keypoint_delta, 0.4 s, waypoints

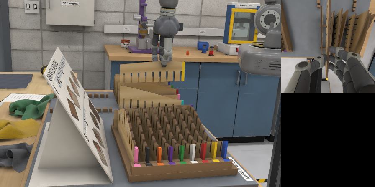R 102 219 1305, -2 100 7, -17 -7 98, 0, tips 0 -13 175, 30 10 178, 0 10 178, -30 10 177. Base. Camera 428, 1 27 96, 100 -5 0

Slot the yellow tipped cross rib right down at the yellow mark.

R506484350494499503494498503t500528485i500486494m500484493r500486494 B500500500
